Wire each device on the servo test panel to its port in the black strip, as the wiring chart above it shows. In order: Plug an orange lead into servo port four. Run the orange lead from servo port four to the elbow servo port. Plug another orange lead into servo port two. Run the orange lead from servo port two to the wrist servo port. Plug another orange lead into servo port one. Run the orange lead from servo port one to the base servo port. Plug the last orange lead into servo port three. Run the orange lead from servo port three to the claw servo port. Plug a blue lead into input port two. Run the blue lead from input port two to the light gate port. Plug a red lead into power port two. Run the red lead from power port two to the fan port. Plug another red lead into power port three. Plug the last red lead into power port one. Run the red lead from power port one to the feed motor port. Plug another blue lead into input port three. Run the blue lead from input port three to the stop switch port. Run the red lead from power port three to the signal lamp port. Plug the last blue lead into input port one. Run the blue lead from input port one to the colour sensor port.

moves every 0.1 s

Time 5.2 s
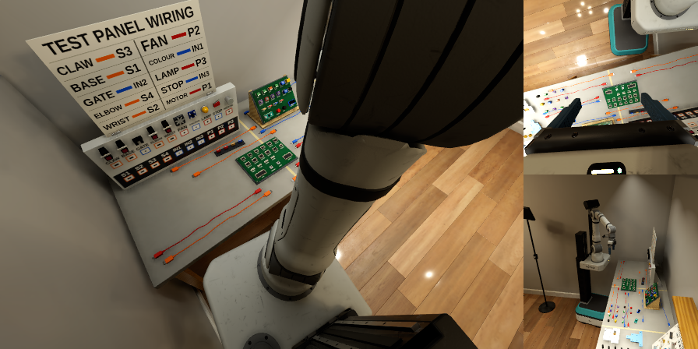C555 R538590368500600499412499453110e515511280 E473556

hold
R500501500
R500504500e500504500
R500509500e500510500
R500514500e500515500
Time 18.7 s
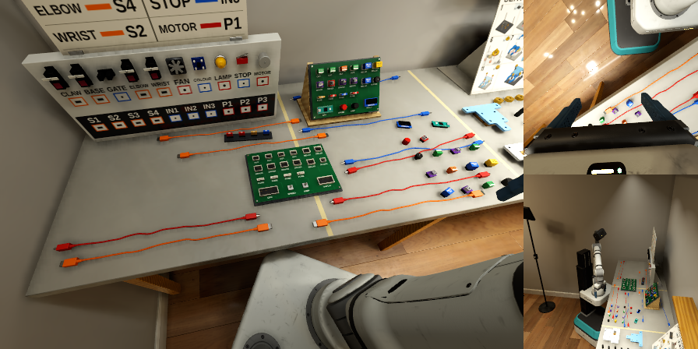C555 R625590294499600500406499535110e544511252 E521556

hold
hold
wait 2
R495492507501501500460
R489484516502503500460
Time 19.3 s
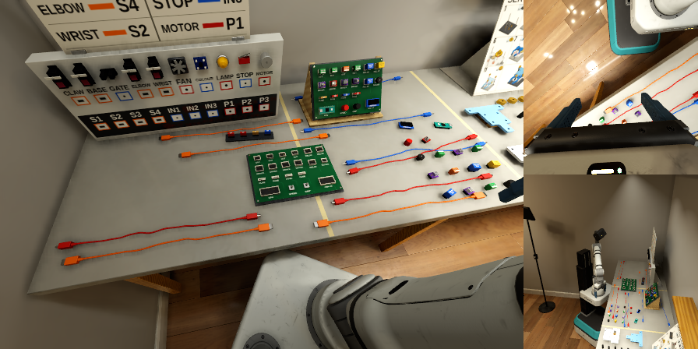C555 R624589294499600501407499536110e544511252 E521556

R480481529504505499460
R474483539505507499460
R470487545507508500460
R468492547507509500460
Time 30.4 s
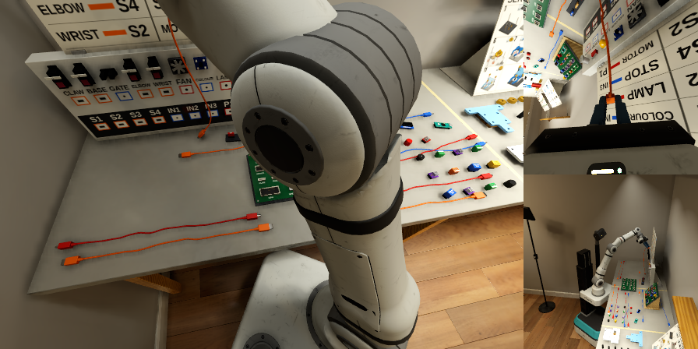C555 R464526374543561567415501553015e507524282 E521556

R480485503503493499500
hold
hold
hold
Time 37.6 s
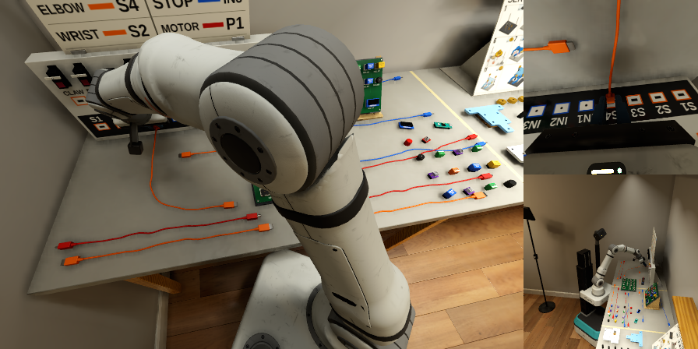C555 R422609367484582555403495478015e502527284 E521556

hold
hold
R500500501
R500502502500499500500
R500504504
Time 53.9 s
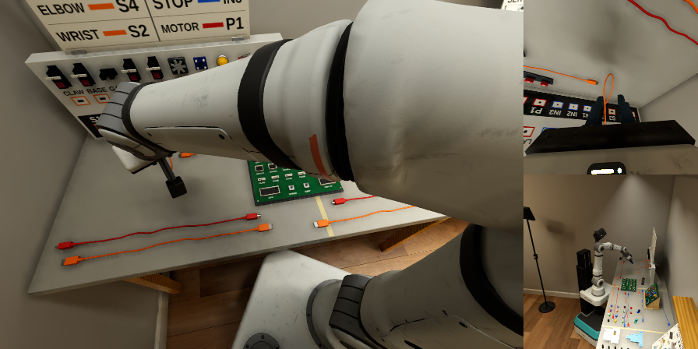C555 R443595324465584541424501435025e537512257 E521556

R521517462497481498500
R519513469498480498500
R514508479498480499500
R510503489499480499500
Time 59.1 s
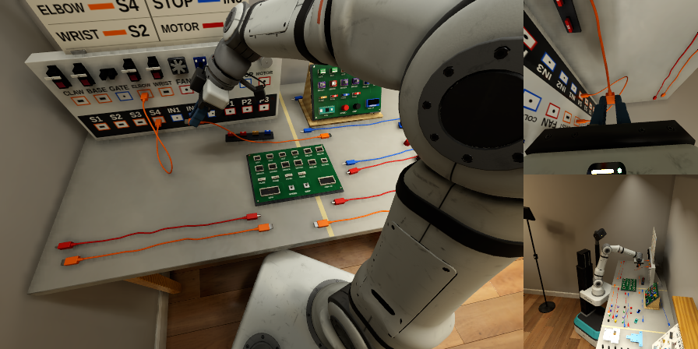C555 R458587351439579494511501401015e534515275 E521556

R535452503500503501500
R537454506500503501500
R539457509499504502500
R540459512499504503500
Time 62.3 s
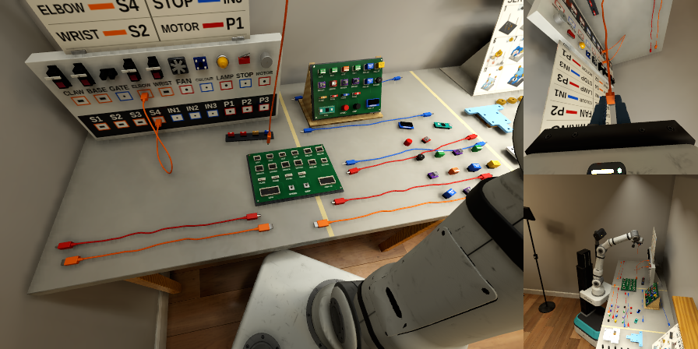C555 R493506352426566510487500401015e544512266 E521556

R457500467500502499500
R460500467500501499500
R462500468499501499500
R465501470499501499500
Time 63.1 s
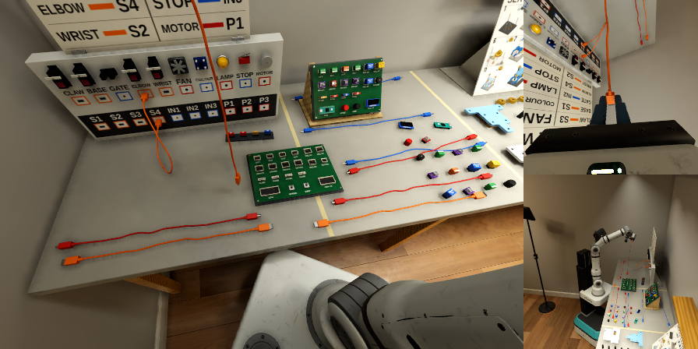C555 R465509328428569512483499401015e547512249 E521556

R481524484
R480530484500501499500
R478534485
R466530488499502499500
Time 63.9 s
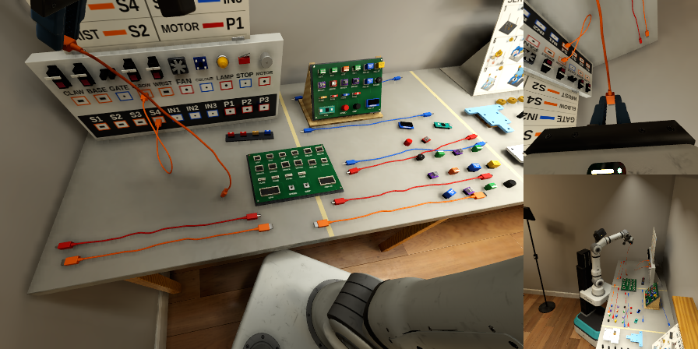C555 R436531319432572516477500403015e545511252 E521556

R447525495499504498500
R448527496499505498500
R450528497499506499500
R451531498499506498500
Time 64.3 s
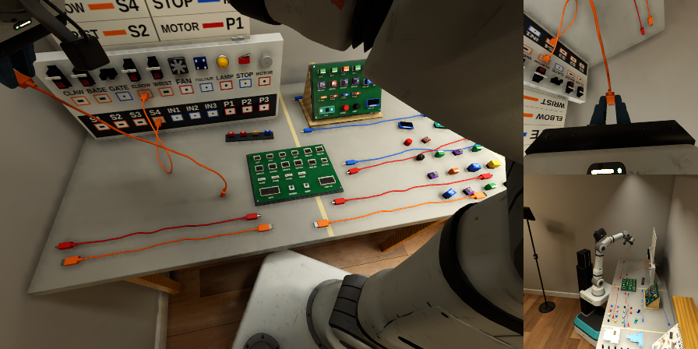C555 R417541317436574519471500404015e532513260 E521556

R453533501499508498500
R455537506499510497500
R460540509498512497500
R466543516498515496500
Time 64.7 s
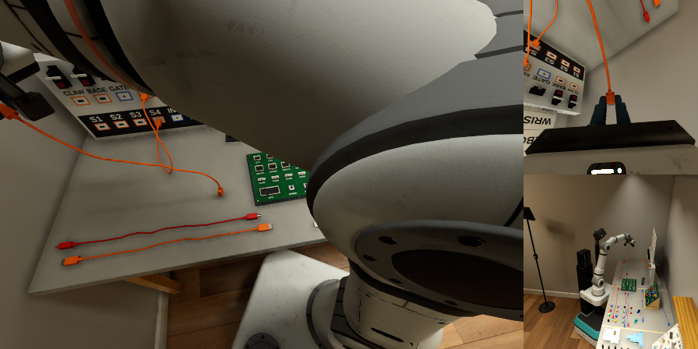C555 R397557319443578526457499410015e515517266 E521556

R473544520498518496500
R481544524498519496500
R487544526497519496500
R493542529497520497500
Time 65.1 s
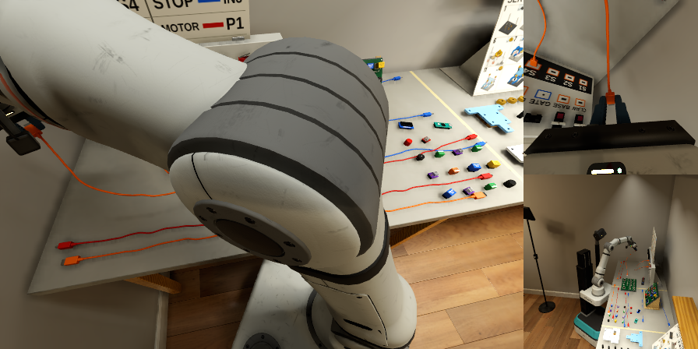C555 R388573326454581536438500421015e500525271 E521556

R496540530498520498500
R500537530499520499500
R504535530500520500500
R508532530501520501500
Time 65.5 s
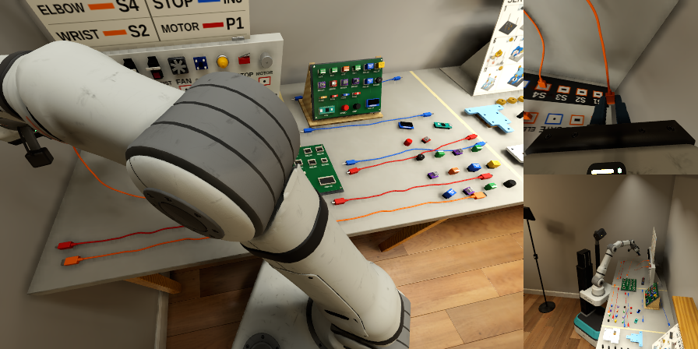C555 R387589338468584544419500442015e490532277 E521556

R512529530503520501500
R515528533504520501500
R516528534504519501500
R514524533504516501500
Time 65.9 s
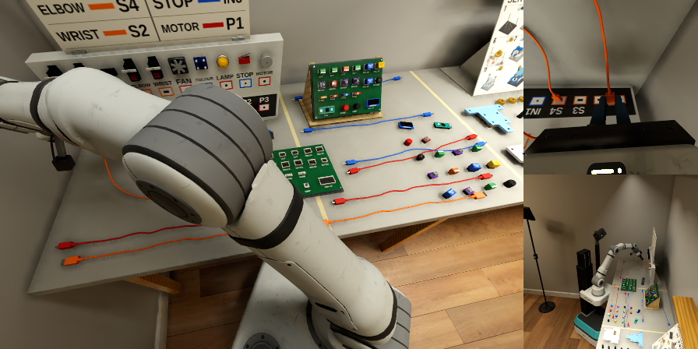C555 R392602352481581555406500467015e485537281 E521556

R509519529503511501500
R504514522502506501500
R501509516501503500500
R500504508
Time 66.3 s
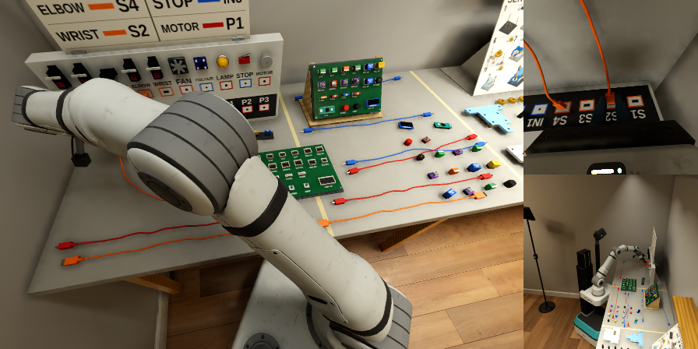C555 R395610363488579560402500481015e482542286 E521556

hold
hold
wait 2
R500500501
R500500503
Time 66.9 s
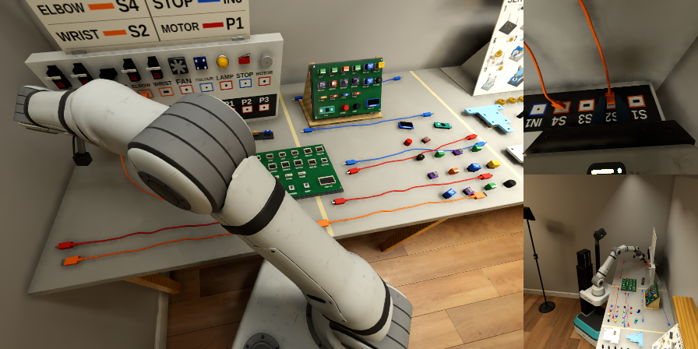C555 R395610364489579560402500481015e482542286 E521556

R500501505
R499502505
R499502505
R499501506
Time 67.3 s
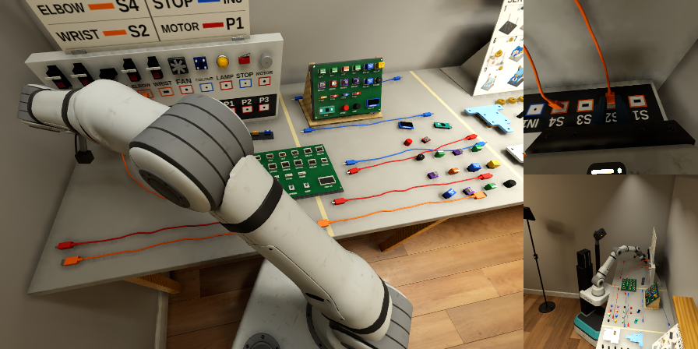C555 R395611366489579560402500481015e481543287 E521556

R499500506
R499500509
R498500511
R500501501500500500500
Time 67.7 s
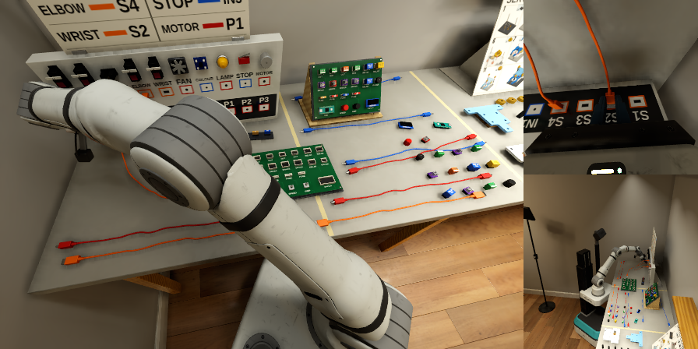C555 R394611366490580558402501481015e480544289 E521556

R500500501
hold
R500499501501500500500
hold
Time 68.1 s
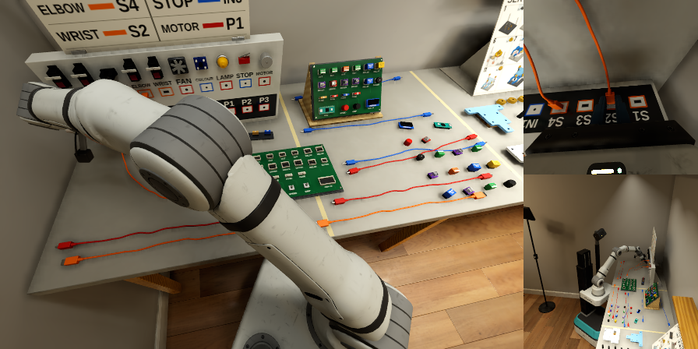C555 R395611366490580559402501481015e481544288 E521556

hold
R500498500502500501500
R501498499
R501497498
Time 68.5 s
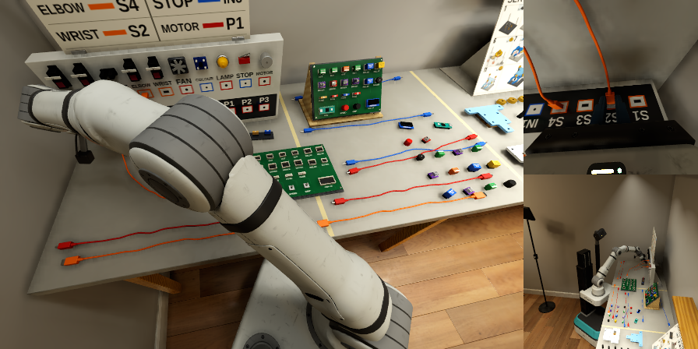C555 R395611366489579561402500481015e481543287 E521556

R501498497
R500498496
R500498496
hold
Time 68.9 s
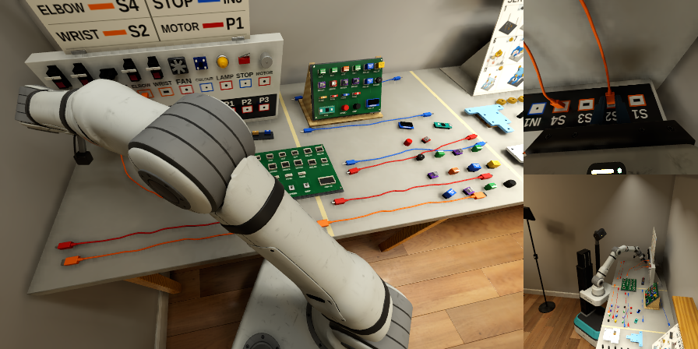C555 R395610364489579561402500481015e481542287 E521556

R501499499
hold
hold
hold
hold
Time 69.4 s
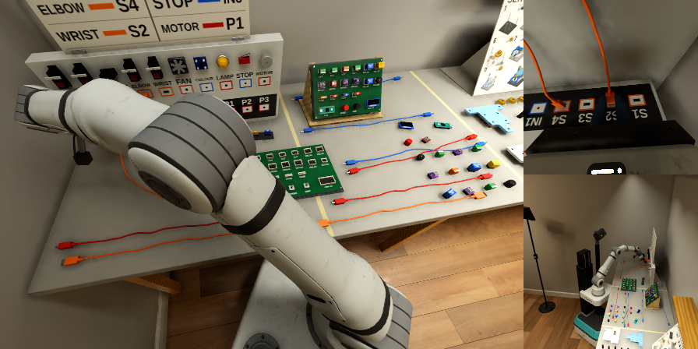C555 R395610364489579561402500481015e482542286 E521556

hold
R499501500499500499500
R499503501497499499500
R499504502496499499500
R500502504
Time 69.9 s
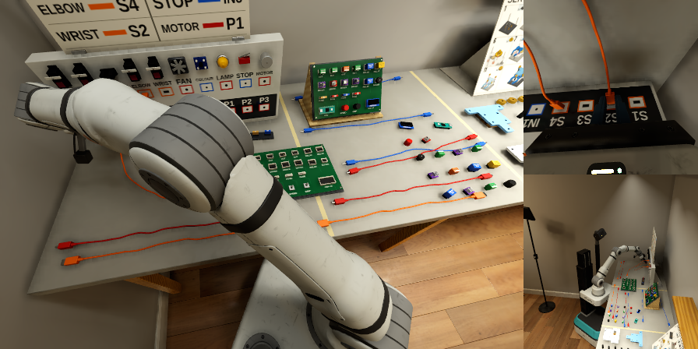C555 R395611365489581558402501481015e481543287 E521556

R499501505
R499501506
R500501506
R499500507
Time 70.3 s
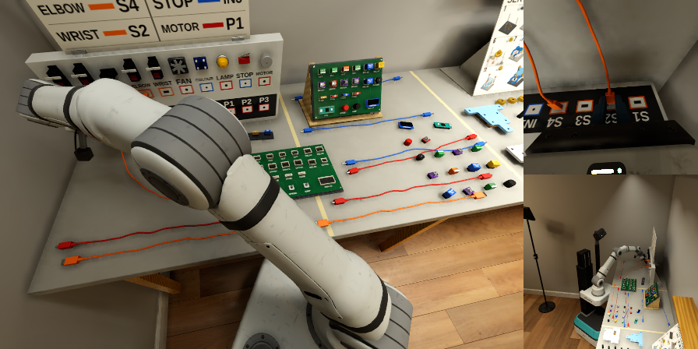C555 R395611366490581557402501481015e480545289 E521556

R499499509
R498499509
R498499512502500501500
R500500501501500500500
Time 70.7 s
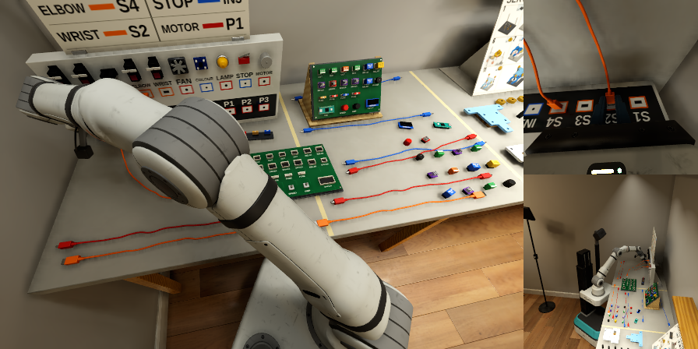C555 R394611367490583556402502481015e479546290 E521556

hold
hold
hold
hold
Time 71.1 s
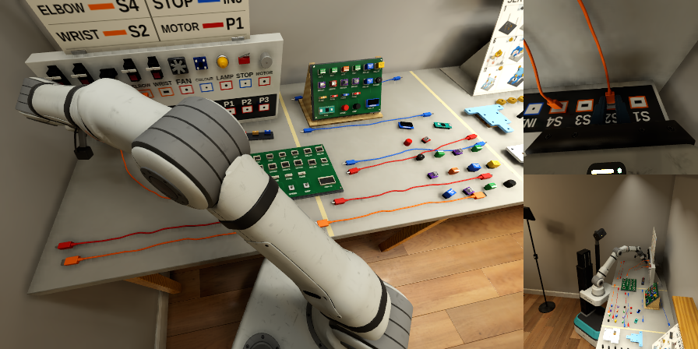C555 R395611367490582556402502481015e480545289 E521556

hold
R500499500502501502500
R500499499
R501498497
R501497495501500500500
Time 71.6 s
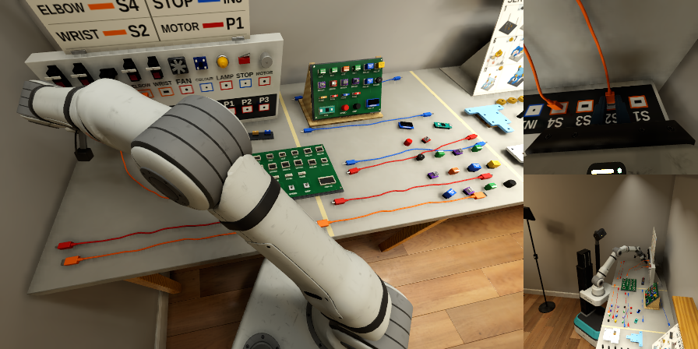C555 R395611366490581558402500482015e481544288 E521556

R501496494
R501498495
hold
R500499499
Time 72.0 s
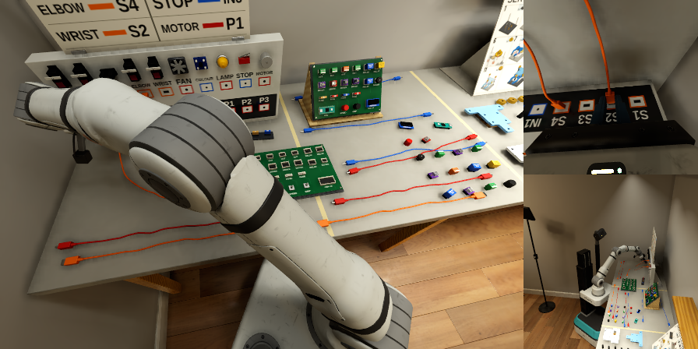C555 R395610364490580559402501482015e481543287 E521556

hold
hold
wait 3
R500501501499500500500
R500502502497500500500
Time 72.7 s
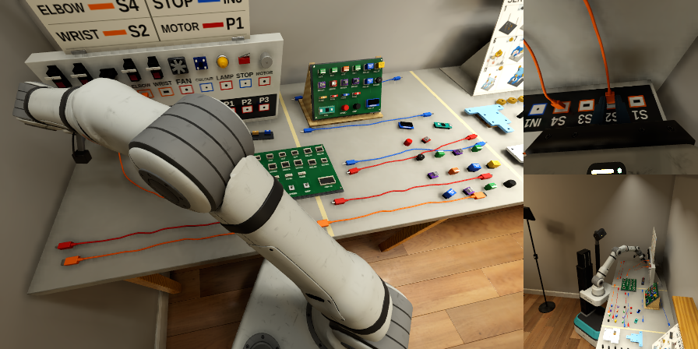C555 R395610364490581558402500482015e481543287 E521556

R499503504496500499500
R499503505
R499503506
R500501506
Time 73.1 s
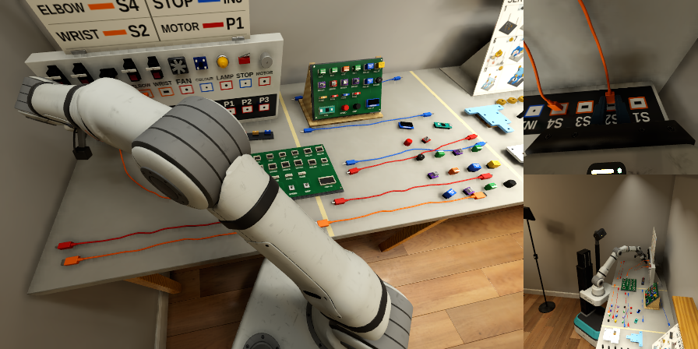C555 R395611366490583555402501482015e480545289 E521556

R499500506
R499501507
R499501508
R498501510
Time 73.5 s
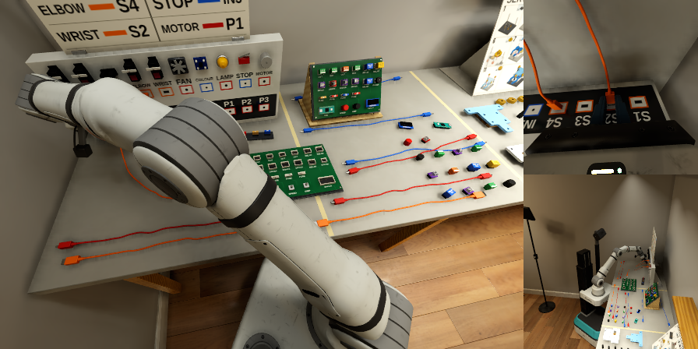C555 R394611367491584554402501482015e479546291 E521556

R498501513
R500501501501500501500
hold
R500501500
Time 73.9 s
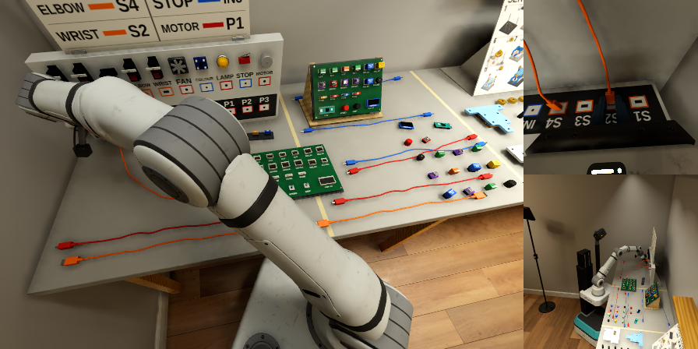C555 R394611367490583554402500482015e480546290 E521556

hold
hold
hold
R500501500502499500500
R500501498
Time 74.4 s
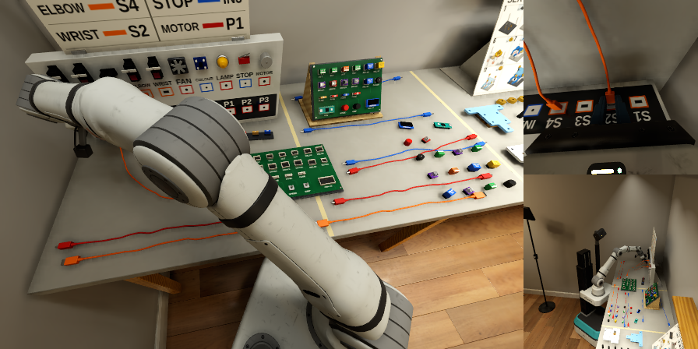C555 R394611367490583555402501481015e480545290 E521556

R500500497
R501499496
R501498496
R501497496
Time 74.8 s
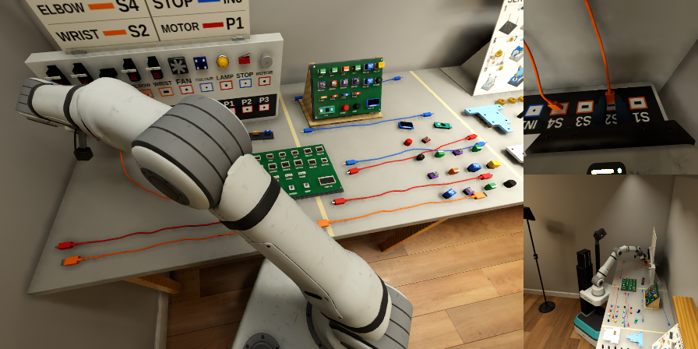C555 R395611366490582556402501481015e481544288 E521556

hold
hold
R500500499
hold
hold
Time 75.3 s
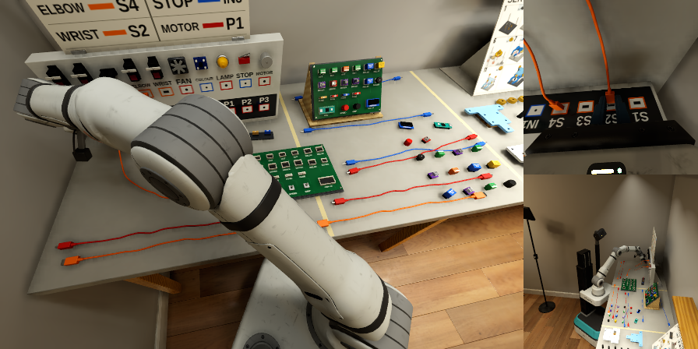C555 R395611365490582556402501481015e481544288 E521556

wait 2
R500499501498501499500
R500499502495501499500
R500500502494500499500
R501499502494500499500
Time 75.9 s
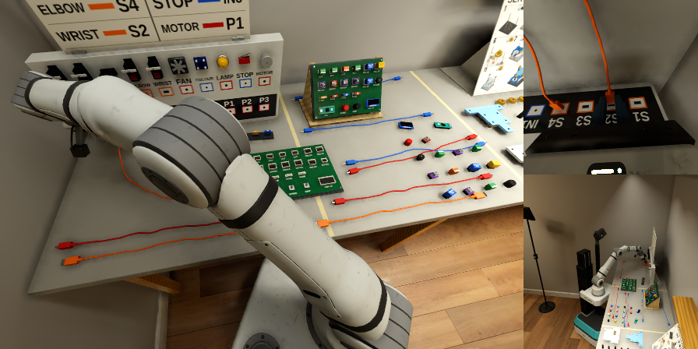C555 R395611365491585552402501482015e480546290 E521556

R500499500496500499500
hold
hold
hold
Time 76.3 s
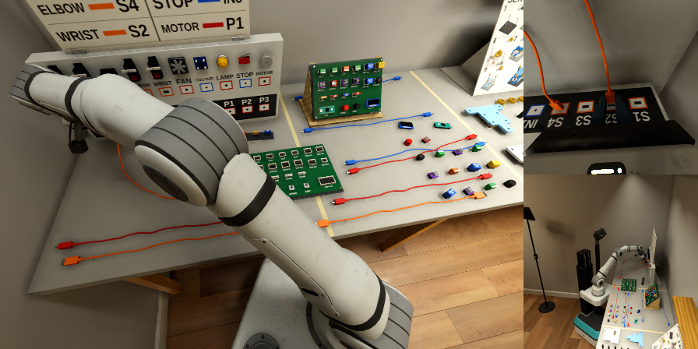C555 R395611365492587548402501481015e479547291 E521556

hold
R500500501
R500501502
R499502504
R499501505
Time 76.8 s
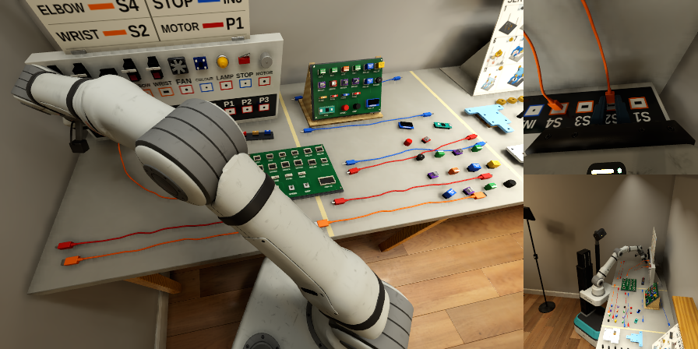C555 R395611366492587548402501481015e479547291 E521556

R499500506
R499500506
R499500507
R498500509
